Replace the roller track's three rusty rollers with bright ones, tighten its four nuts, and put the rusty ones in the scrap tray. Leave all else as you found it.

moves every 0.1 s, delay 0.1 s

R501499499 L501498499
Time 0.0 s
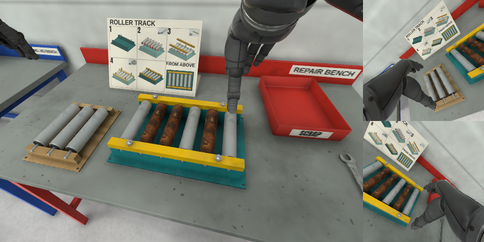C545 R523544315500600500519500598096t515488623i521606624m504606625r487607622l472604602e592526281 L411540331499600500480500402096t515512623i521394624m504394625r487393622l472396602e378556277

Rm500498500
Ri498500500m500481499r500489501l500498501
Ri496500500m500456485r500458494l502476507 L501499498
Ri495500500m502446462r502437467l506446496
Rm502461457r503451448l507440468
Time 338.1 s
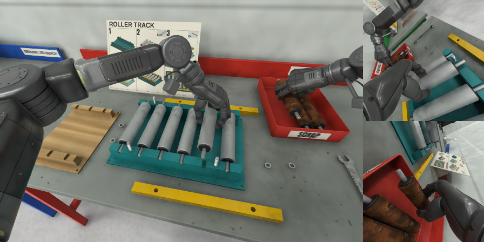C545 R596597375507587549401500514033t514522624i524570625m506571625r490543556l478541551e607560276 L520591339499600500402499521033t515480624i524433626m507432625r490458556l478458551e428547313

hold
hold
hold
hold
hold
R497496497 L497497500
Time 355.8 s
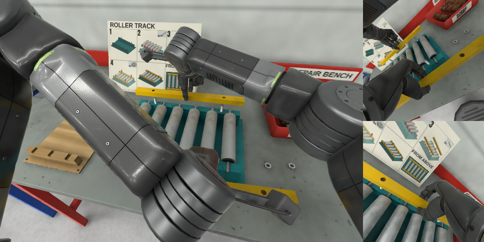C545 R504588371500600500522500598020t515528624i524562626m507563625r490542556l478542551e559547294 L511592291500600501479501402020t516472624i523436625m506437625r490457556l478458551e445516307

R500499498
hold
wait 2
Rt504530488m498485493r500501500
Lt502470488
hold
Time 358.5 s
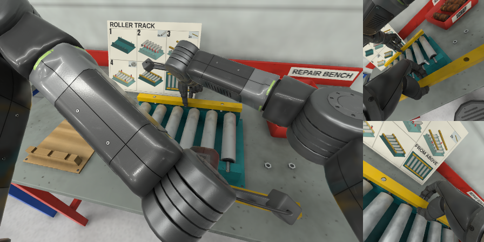C545 R504595371500600500521500598020t516528624i524562626m506563625r490543556l478542551e559549294 L511592291500600501479500402020t513471624i524437626m507436626r490457556l478458551e445516307

R501501499
R501501499
R501501499 Lt506470488m498515493
R501502499
R501502499
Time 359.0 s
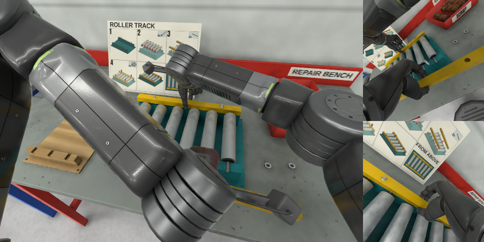C545 R503597371500600500521500598020t516528624i524562626m506563625r490543556l478542551e559551294 L511592291500600501479500402020t513471624i525437626m507436626r490457556l478458551e445516307

R501501499
Rt502530488m500486494
hold
hold
hold
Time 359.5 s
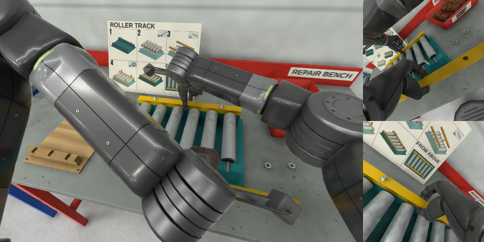C545 R504598371500600500521500598020t516527624i524562626m506562625r490543556l478542551e559551294 L511592291500600501479501402020t515471624i525437626m507436626r490457556l478458551e445516307

R500501498t502524492i498487496m499490496
Rt500508498i499496499m500496499
Rt500499500i500501500m500501500
Rt500499500i500501500m500501500
Rt500499500i500502500m500502500
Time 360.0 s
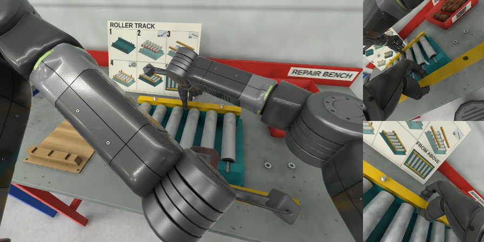C545 R503598371500600500522500598023t516526624i524563626m507563625r490543556l478542551e559552294 L512592291499600501479500402020t515471624i525437626m507436626r490457556l478458551e445516307

Rt500498500i500502500m500502500 Lt506470488
Rt500495500i500507500m500506500r500499501l500499501
Rt500491500i500511500m500511500r500499502l501498504
R501498499t500494500m500509500r500498506l500499503
Rr500499504l501498505
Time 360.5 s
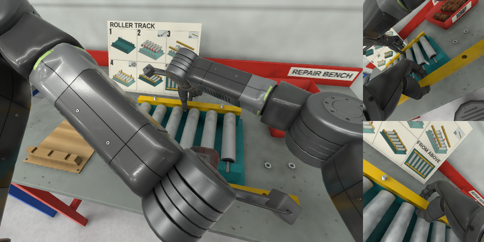C545 R503598371500600500521500598036t515520624i524572626m507571625r490542557l478541552e559552294 L511592291500600501479500402020t516472624i525437626m507436625r490457556l478458551e445516307

Rr500497504l500500503
Rr500498503l500500503
R501497499r500499503l500500502 L500497499
R501489499 L497492503
R500480499 L495486508
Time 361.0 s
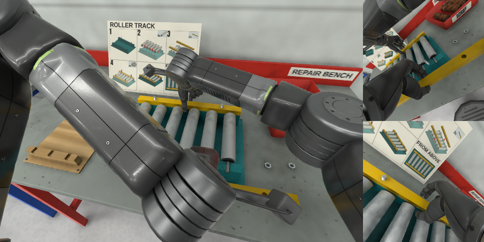C545 R504598371500600500521500598044t515517624i524576626m507576625r490539564l478540558e559552294 L511592291499600501479500402020t516472624i525437626m507437625r490457556l478458551e445516307

R500474498r500501501l501500501 L494483510
R501475496r500501501 L493484510
R509476491r500501501l500499501 L491489511
R517477486 L490494513
R522477483e529486496 L489497515
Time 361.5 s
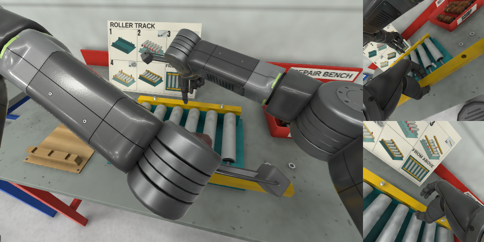C545 R505587370500600500521500598044t515517624i524576626m507576625r490540565l479540559e561546294 L508586297500600501479500402020t516472624i525437626m507437625r490457556l478458551e435515306

R524479481500499500500 L489498515e477505497
R528489478500496500500 L488497515
R532499476500494500500 L487496515
R536506474499493500500 L487498514
R537506474499492500500 L487498514
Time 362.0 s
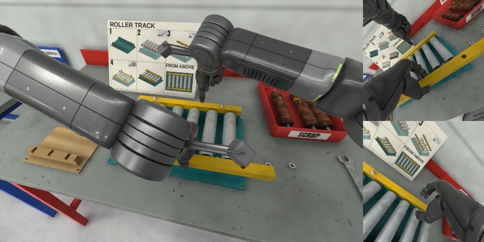C545 R516580361500600501518499598044t515517624i524576626m507576625r490540566l478539560e580542290 L502585304500600501479500402020t516472624i525437626m507437625r490457556l478458551e423518304

R537506474499491500500 L487498514
R536505474500491500500e544506477 L486498514t503469488i496517494m499513494
R535504475500492500500 L486498514
R536504475499492500500 L487498513e483504493
R536506475499492500500 L492500509
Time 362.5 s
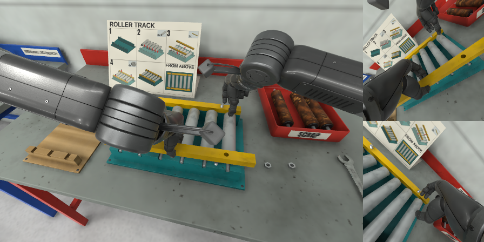C545 R537583347500600501502499600044t515517624i524576626m507576625r490540566l478539560e603546279 L494585313499600500479500402020t516471624i523436626m507437625r490457556l478458551e412522301

R536506474500492500500 L497502504
R536507475500492500500 L499505501
R537506475499492500500 L499504502
R535505475499492500500
R534504475500492500500
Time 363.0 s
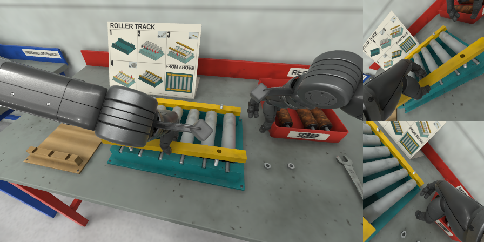C545 R556588334500600501487499599044t515517624i524576626m507576625r490540566l478539560e622551262 L491588317499600501479500402020t516471624i522436626m507437625r490457556l478458551e409525301

R536505475500492500500 Lt502470488i499517494
R536507475499492500500
R536506475499492500500 L500498499
R533505477500493500500
R520502485500495500500
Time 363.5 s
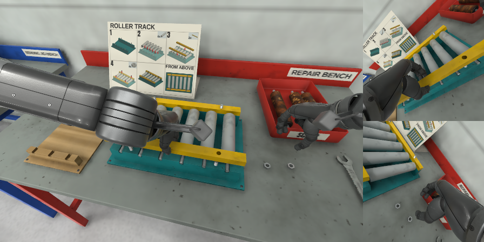C545 R575591322500600500473500596044t515517624i524576626m507576625r490540566l478539560e634555240 L491589317499600501479501402020t515471624i524436626m507436625r490457556l478458551e409525301

hold
hold
hold
hold
hold
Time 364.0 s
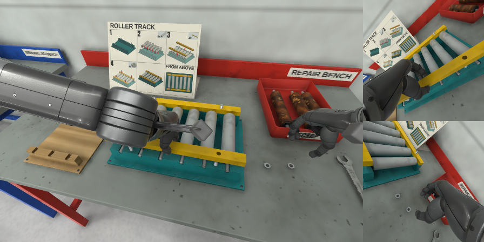C545 R580592318500600500469500595044t515517624i524576626m507576625r490540566l478539560e636555234 L491589317499600501479500402020t515471624i524436626m507436625r490457556l478458551e409525301

hold
L498497499
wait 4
L500498499
hold
L500499500
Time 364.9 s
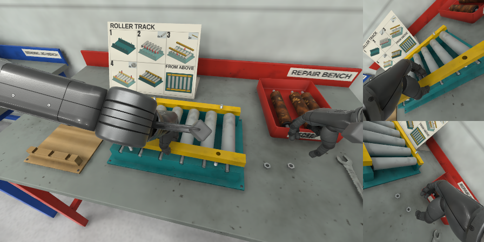C544 R580592318500600500469500595044t515517624i524576626m507576625r490540566l478539560e636555234 L491589317499600501479500402020t515471624i524436626m507436625r490457556l478458551e408525301

L500499500500499500500
L500500499
L499501499
L499502499
L500502499
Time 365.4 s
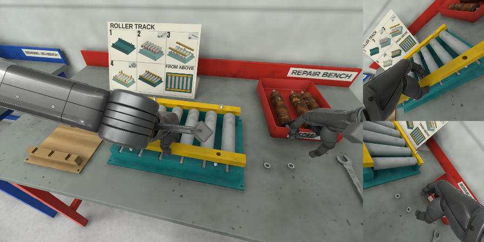C544 R580592318500600500469500595044t515517624i524576626m507576625r490540566l478539560e636555234 L491590317499600501479500402020t515471624i524436626m507436625r490457556l478458551e409526302

L500502499
L500502500
L500503499t505470488
L500496499
hold
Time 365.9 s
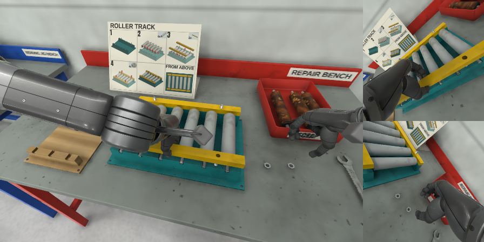C544 R580592318500600500469500595044t515517624i524576626m507576625r490540566l478539560e636555234 L491592317499600500480500402020t515471624i524437626m507436625r490457556l478458551e410527302

hold
L500497499
hold
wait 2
L499497499500500499500
L499497499500500498500
